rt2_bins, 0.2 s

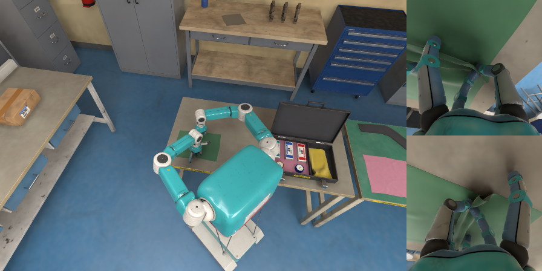R 521 -171 16, 0 0 -100, -96 -29 0, 0, tips 0 -13 123, 75 0 122, 0 -3 118, -76 0 122. L 422 -39 16, 0 1 -100, -96 -29 0, 0, tips 0 13 123, 75 0 122, 0 2 118, -75 0 122. Base. Camera -204 458 1360, 43 -39 -82, -66 -75 1

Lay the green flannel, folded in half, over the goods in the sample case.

0 128 128 141 128 128 128 255 128 128 128 128 128 128 128 128 128 128 128 128 128 128 141 128 128 128 255 128 128 128 128 128 128 128 128 128 128 128 128 128 128 128
